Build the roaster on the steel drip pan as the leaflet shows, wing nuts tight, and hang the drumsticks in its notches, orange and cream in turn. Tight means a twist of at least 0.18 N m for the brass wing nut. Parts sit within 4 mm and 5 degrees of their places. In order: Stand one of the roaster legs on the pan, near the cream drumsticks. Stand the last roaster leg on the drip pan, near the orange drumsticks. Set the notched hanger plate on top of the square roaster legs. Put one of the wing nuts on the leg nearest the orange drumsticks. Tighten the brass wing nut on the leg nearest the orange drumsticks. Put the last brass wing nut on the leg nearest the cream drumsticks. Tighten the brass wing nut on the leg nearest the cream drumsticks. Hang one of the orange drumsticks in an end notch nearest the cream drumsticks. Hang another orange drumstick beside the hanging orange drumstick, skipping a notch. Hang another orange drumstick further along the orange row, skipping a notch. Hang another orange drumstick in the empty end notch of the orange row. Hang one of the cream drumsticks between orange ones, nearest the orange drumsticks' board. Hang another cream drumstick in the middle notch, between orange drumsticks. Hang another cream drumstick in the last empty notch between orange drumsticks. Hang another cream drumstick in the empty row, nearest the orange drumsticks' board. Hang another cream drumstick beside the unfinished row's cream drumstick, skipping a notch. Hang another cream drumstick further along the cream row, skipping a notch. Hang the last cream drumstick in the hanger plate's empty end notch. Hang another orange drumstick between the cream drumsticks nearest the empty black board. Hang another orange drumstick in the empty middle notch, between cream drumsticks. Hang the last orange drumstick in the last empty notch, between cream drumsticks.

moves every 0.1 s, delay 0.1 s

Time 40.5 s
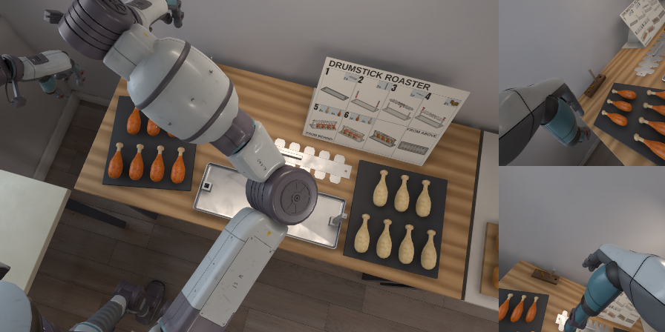C574 R450673370500600500540500592119t521487652i530630654m506630655e517684291 L377733377500600499436499423015t521467653i523417655m509445593e264724313

L503499500
hold
hold
L506501504501499500500
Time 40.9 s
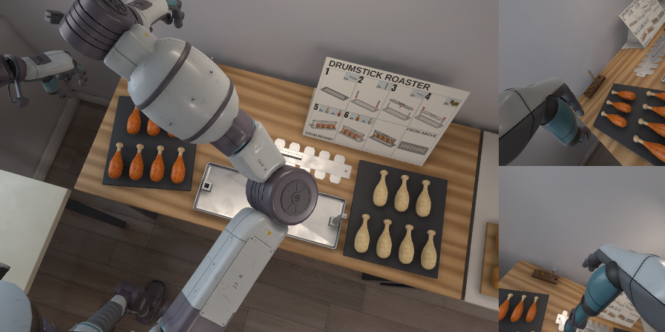C574 R450674370500600500540500592119t521487652i530630654m506630655e517684291 L378733377500600499436499424015t521467653i523417655m509445593e266725314

L514503510501497500500t500501500i500499500
L524506518500495500500
L532508526500494500500
L538509529500493500500
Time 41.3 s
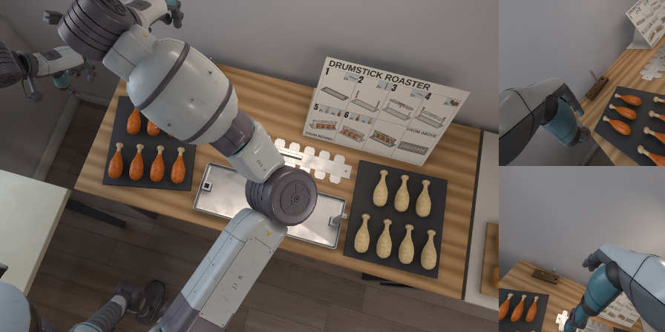C574 R450673370500600500540500592119t521487652i530630654m506630655e517684291 L385735382500600500440500420016t521468653i523417655m509445593e273729319

L540508530500492500500
L541507530501492500500
L542506530501492500500i499499500
L541506531501492500500
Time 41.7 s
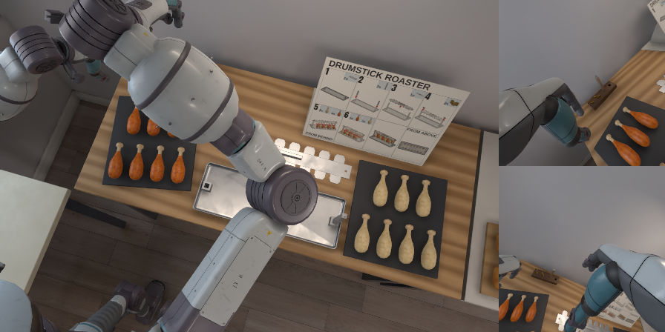C574 R450674370500600500540500592119t521487652i530630654m506630655e517684291 L403738395500600499449499414016t521468653i523416655m509445593e293737331

L541506532501492501500t500501500
L542508532502492500500
L543508532502492500500i500499500
L541509531502492500500e546497514
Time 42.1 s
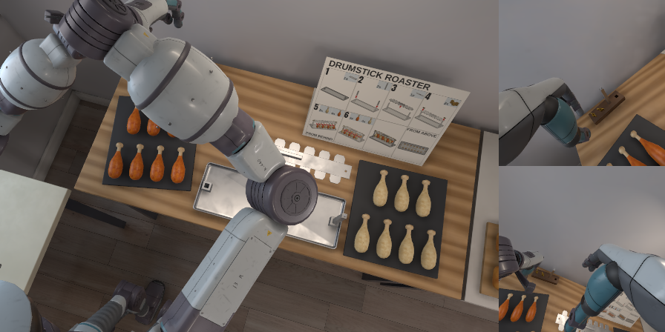C574 R450674370500600500540500592119t521487652i530630654m506630655e517684291 L421741409500600499460499408017t521469653i523416655m509445593e315739340

L541508531501492500500t500501500e545494512
L540509531501492500500e546494510
L540510531502492500500e546494508
L537514527502493500500
